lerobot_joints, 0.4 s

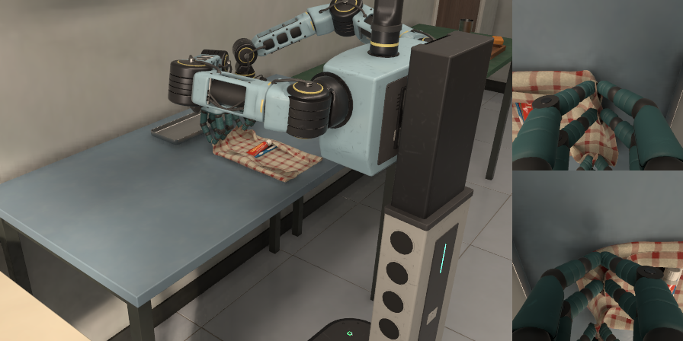R joints 109 9 -124 73 -62 68 50, 533 -45 46, 0 0 -100, -100 -6 0, 0, tips 19 -2 130, 19 8 131, -19 14 130, -19 -1 130. L joints 94 23 -101 81 -85 81 61, 524 80 44, 0 0 -100, 100 6 0, 0, tips 19 7 132, 19 -9 132, -19 -6 132, -19 11 132. Torso joints 648. Base. Camera -588 1058 715, 62 -63 -47, -72 -70 0
{"right_j1.pos": 108.6, "right_j2.pos": 9.4, "right_j3.pos": -123.8, "right_j4.pos": 73.3, "right_j5.pos": -62.1, "right_j6.pos": 68.0, "right_j7.pos": 49.5, "right_grip.pos": 0, "right_thumb_x.pos": 18.6, "right_thumb_y.pos": -1.9, "right_thumb_z.pos": 130.4, "right_index_x.pos": 18.6, "right_index_y.pos": 8.1, "right_index_z.pos": 130.9, "right_middle_x.pos": -18.6, "right_middle_y.pos": 13.8, "right_middle_z.pos": 130.4, "right_ring_x.pos": -18.6, "right_ring_y.pos": -1.4, "right_ring_z.pos": 130.3, "left_j1.pos": 94.3, "left_j2.pos": 22.9, "left_j3.pos": -101.3, "left_j4.pos": 81.0, "left_j5.pos": -84.8, "left_j6.pos": 80.9, "left_j7.pos": 60.7, "left_grip.pos": 0, "left_thumb_x.pos": 18.6, "left_thumb_y.pos": 6.7, "left_thumb_z.pos": 132.1, "left_index_x.pos": 18.6, "left_index_y.pos": -9.4, "left_index_z.pos": 132.1, "left_middle_x.pos": -18.6, "left_middle_y.pos": -5.9, "left_middle_z.pos": 132.1, "left_ring_x.pos": -18.6, "left_ring_y.pos": 11.1, "left_ring_z.pos": 132.3, "t1.pos": 648.4, "forward.pos": 0.0, "left.pos": 0.0, "turn_left.pos": 0.0}

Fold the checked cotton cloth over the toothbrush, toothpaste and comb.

{"right_j1.pos": 119.0, "right_j2.pos": 15.9, "right_j3.pos": -124.5, "right_j4.pos": 94.3, "right_j5.pos": -61.5, "right_j6.pos": 65.4, "right_j7.pos": 59.9, "right_grip.pos": 0, "right_thumb_x.pos": 18.6, "right_thumb_y.pos": 18.3, "right_thumb_z.pos": 118.0, "right_index_x.pos": 18.6, "right_index_y.pos": -23.4, "right_index_z.pos": 111.2, "right_middle_x.pos": -18.6, "right_middle_y.pos": -16.5, "right_middle_z.pos": 113.5, "right_ring_x.pos": -18.6, "right_ring_y.pos": 26.5, "right_ring_z.pos": 110.4, "left_j1.pos": 99.3, "left_j2.pos": 29.6, "left_j3.pos": -100.7, "left_j4.pos": 99.8, "left_j5.pos": -83.1, "left_j6.pos": 82.8, "left_j7.pos": 72.4, "left_grip.pos": 0, "left_thumb_x.pos": 18.5, "left_thumb_y.pos": -17.4, "left_thumb_z.pos": 118.1, "left_index_x.pos": 18.6, "left_index_y.pos": 24.9, "left_index_z.pos": 110.1, "left_middle_x.pos": -18.6, "left_middle_y.pos": 25.3, "left_middle_z.pos": 110.0, "left_ring_x.pos": -18.6, "left_ring_y.pos": -23.2, "left_ring_z.pos": 110.2, "t1.pos": 648.6, "forward.pos": -0.1, "left.pos": 0.0, "turn_left.pos": 0.0}
